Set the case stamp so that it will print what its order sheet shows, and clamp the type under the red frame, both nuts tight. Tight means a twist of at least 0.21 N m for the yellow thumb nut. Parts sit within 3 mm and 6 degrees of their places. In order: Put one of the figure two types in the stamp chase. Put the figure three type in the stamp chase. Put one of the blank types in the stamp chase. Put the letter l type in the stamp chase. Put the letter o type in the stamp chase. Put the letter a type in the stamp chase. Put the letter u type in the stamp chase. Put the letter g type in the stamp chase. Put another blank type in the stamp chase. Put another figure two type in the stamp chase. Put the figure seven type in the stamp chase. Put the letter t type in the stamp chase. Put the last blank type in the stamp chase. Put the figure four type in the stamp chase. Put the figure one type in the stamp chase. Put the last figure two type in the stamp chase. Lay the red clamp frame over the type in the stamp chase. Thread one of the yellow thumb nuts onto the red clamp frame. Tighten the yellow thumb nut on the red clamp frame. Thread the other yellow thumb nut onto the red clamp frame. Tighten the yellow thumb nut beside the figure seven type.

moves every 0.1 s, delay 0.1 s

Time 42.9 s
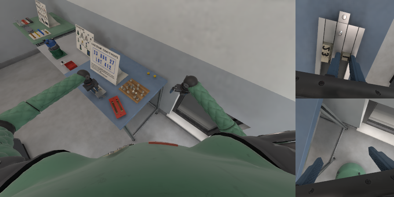C559 R562678369489596527599513493110e641658255 L375696384500600500435500424022e328615269

L501497499
L501490499
L503482500500501500500
L513477502500504500500
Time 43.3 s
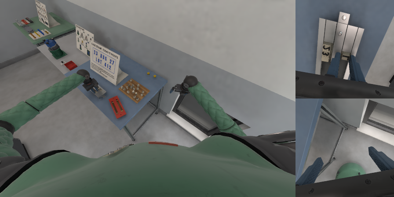C559 R562678369489596527599513493110e641658255 L376694384500600500435500424022e327615269

L527476506500508500500
L545482511500518500500e515505528
L558490514500527500500e522509536
L566495516500532500500e528512541
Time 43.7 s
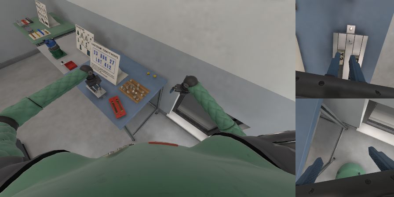C559 R562678369489596527599513493110e641658256 L388686387500600500422500437022e329614274

L566497516500533500500e531512542
L565498516500533500500
L567498516500533500500
L565498516500533500500
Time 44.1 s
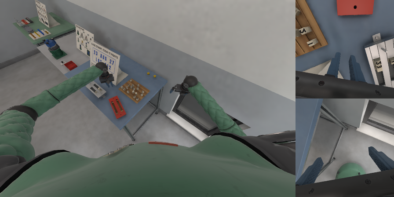C559 R562678368489596527599513492110e641658255 L415686394500600500402500479022e340618289

L565498516500533500500
L566498516500533500500e542503544
L564499516501532500500e542500542
L559501515501530500500
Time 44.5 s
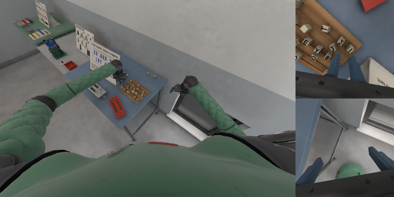C559 R562678368489596527599513492110e640658255 L442686401500600500403500526022e355621306

L553504512500526499500
L537507508500516500500
L520508504
L508505501
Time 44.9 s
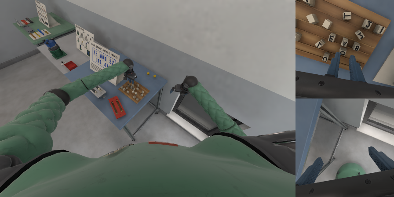C559 R562678368489596527599514492110e640658254 L460688406499600500416499554022e368622318

L502502499500500499500
hold
L499499499
hold
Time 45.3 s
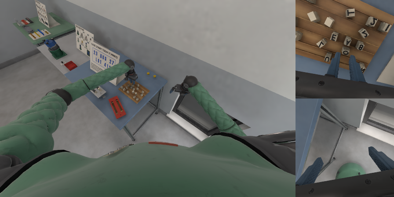C559 R562678368489596527599514493110e640658255 L462690406500600500416500554022e371623319

hold
hold
L498498498
hold
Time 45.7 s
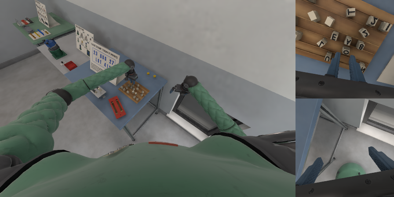C559 R562678368489596527599514493110e640658255 L462690406500600500416500554022e371623319

hold
L499499499
hold
L499502499
L498508499500501500500
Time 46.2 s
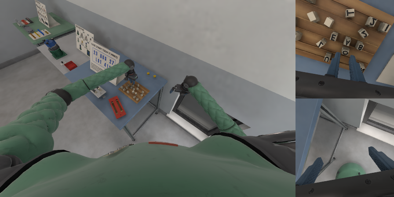C559 R562678368489596527599514493110e640658255 L462690406500600500416500554022e371623318

L498513498
L499514498
L499511499
L499506500
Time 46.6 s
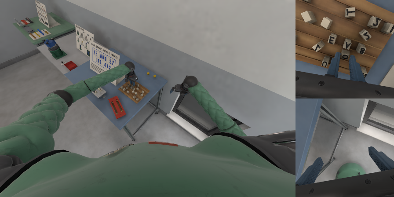C559 R562678368489596527599514493110e640658255 L461695406500600500416500555022e372624318

L499502500501500500488
hold
hold
hold
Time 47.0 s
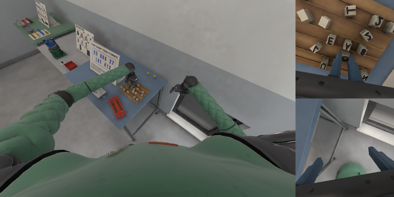C559 R562678368489596527599514493110e640658255 L461697406500600500416500555015e372625317

L499494499
L499486499500500500494
L496477498e496490505
L491470497
L478471494500494500500
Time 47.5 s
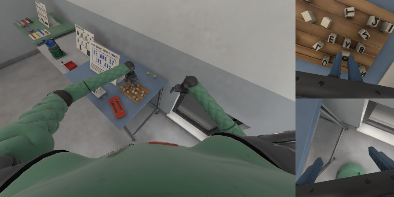C559 R562678368489596527599514493110e640658255 L461692406500600500416500555015e370623318

L461478490499484500500
L446487487500476500500
L438493486500471499500
L435498485500469500500e465497468
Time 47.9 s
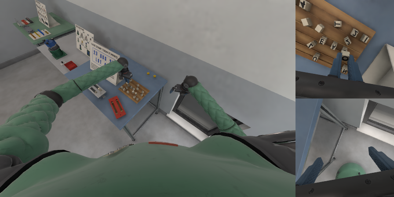C559 R562678368489596527599514493110e640658255 L447683403500600500407499538015e359620311

L435499485500469500500e467495468
L437499485500469500500e470495468
L437499485500469500500e472495467
L437499485500469500500e474494468
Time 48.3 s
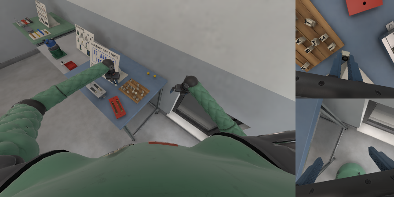C559 R562678368489596527599514493110e641658255 L421683397500600500400500494015e345618296

L435499485500468500500e475493468
L436499485500468500500e477492469
L437500485500469500500e480492471
L441503486500472500500e483493474
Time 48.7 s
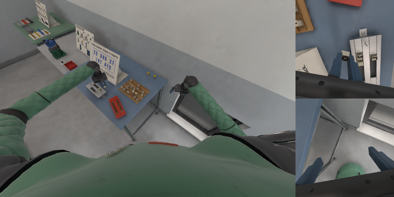C559 R562678368489596527599514493110e641658255 L395683392500600500413500451015e333614282

L447509488500477500500e487495479
L463514491500485501500
L479516494
L493512498
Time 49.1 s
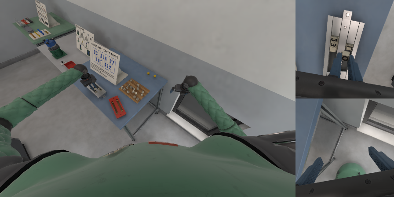C559 R562678369489596527599513493110e641658256 L373687387500600500434500425015e326611271

L499505499
hold
hold
hold
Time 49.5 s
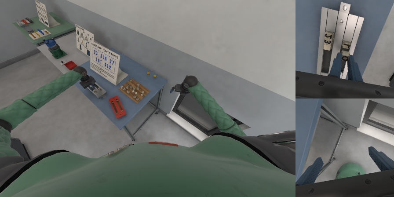C559 R562678369489596527599513493110e641658255 L371690387500600500435500424015e326612270

hold
hold
L502498500
L503498500
hold
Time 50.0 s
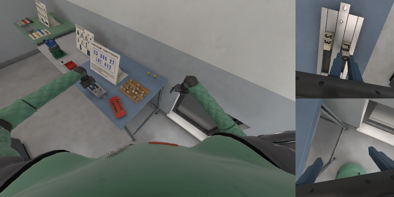C559 R562678369489596527599513493110e641658255 L371690387500600500435500424015e326612270

hold
hold
L503501498
L504504497
L504506497
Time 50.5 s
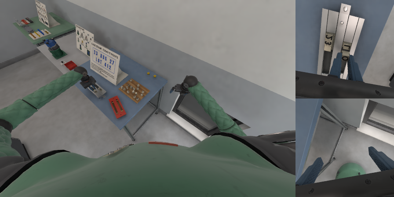C559 R562678369489596527599513493110e641658255 L372691387500600500435500424015e327612270

L503505498
L502505499
L502505499
L502505499
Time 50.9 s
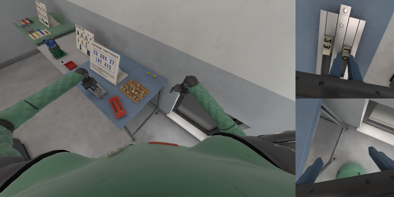C559 R562678369489596527599513493110e641658255 L373693386499600500435499424015e327614270

L502505500
L501502500
hold
hold
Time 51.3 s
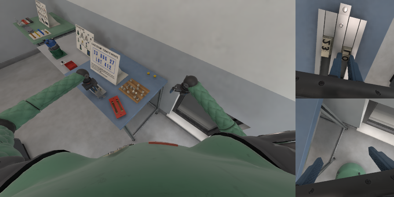C559 R562678369489596527599513493110e641658256 L373696386499600500435499424015e328615270

L502498500500499499514
L502498500500500499507
hold
L501498499501500500500
L501496499
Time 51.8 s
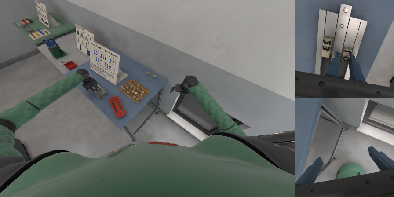C559 R562678369489596527599513493110e641658255 L373696386500600500435500424022e328615271

L501490499
L503483499
L512478501
L525477503
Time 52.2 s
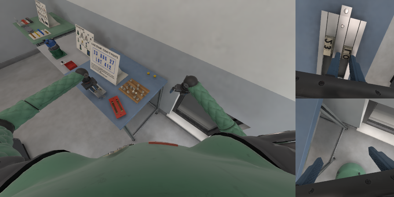C559 R562678369489596527599513493110e641658255 L373693386500600500435500424022e327614270

L543482506
L556489508e522514529
L563495510e527516534
L565497511
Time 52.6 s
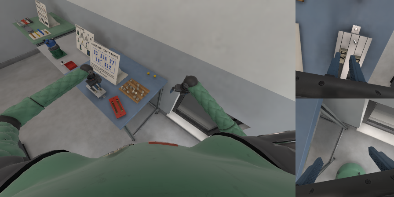C559 R562678369489596527599513493110e641658256 L389686389500600500435500424022e331616276

L565499509
L563498509500499500500
L563498509
L563499509e539516534
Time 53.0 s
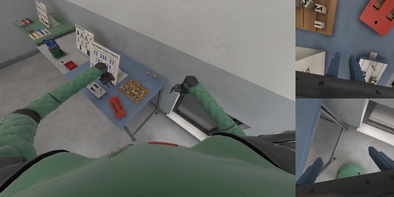C559 R562678368489596527599513493110e641658255 L415686393500600500436500423022e343624288

L564499510e541514535
L562499510e543513534
L558502509e543514530
L553503508e541512526
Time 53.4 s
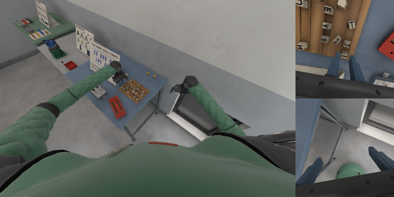C559 R562678368489596527599513492110e640658255 L440686398500600500436500423022e358630301

L536506505e531509518
L519508502
L507506499
hold
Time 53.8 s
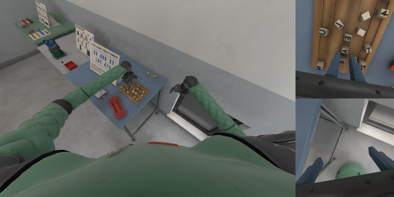C559 R562678368489596527599514492110e640658254 L456689400500600500436500423022e369634308

hold
hold
hold
hold
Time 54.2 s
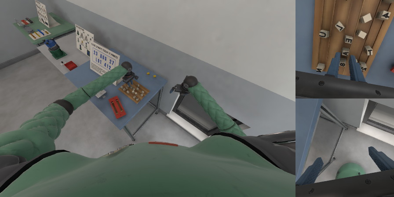C559 R562678368489596527599514493110e640658255 L457690400500600500436500423022e370634308

L498499499
hold
hold
hold
